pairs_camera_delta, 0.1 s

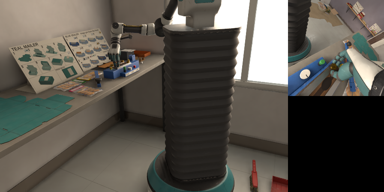R -179 -214 1614, 4 92 39, -11 40 -91, 23, tips 15 28 124, 24 66 126, 6 66 125, -10 42 56, -22 41 51. Base. Camera 1277, -5 -92 -38

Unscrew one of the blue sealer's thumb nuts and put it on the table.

position x=+3 y=-1 z=+0 rotation rx=+0.6 ry=+25.7 rz=+10.6 grip=+8 thumb thumb_x=+0 thumb_y=-4 thumb_z=+0 index index_x=+0 index_y=+5 index_z=-1 middle middle_x=+0 middle_y=+3 middle_z=+0 ring ring_x=+0 ring_y=+0 ring_z=+3 little little_x=+0 little_y=-2 little_z=+4 | base forward=+0 left=+0 turn_left=+0.0
